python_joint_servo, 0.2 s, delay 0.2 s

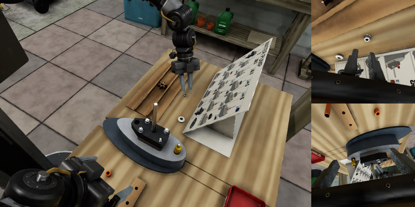R joints 61 22 -59 117 -82 -24 96, 466 -7 992, 17 56 -81, -96 29 0, 110. L joints 74 63 -101 75 -41 16 55, 559 486 860, 30 -36 -88, 77 64 0, 23. Torso joints 794. Base. Camera 602 -128 1468, -18 61 -77, 94 34 5
right.servo_j([1.066, 0.378, -1.027, 2.042, -1.429, -0.411, 1.676])
right.gripper.move(0.110)
left.servo_j([1.289, 1.104, -1.759, 1.311, -0.718, 0.286, 0.964])
left.gripper.move(0.023)
torso.move(0.794)
base.move(0.000, 0.000, 0.000)

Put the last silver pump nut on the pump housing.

right.servo_j([1.066, 0.379, -1.026, 2.043, -1.429, -0.411, 1.676])
left.servo_j([1.230, 1.078, -1.759, 1.257, -0.667, 0.297, 0.943])
